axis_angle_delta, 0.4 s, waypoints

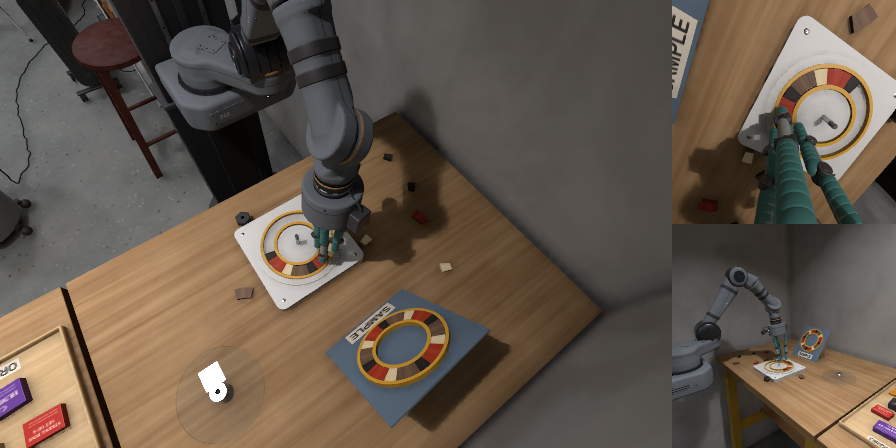R 556 -9 43, 8 -14 -99, -30 -95 11, 26. Base. Camera 785 -159 681, -37 28 -89, 57 82 2

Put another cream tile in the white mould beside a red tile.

position: 0.3 -0.2 -0.2; rotation: 0.54 -0.63 -0.56 3.3; gripper: 2.2
base: 0.0 -0.1 0.0
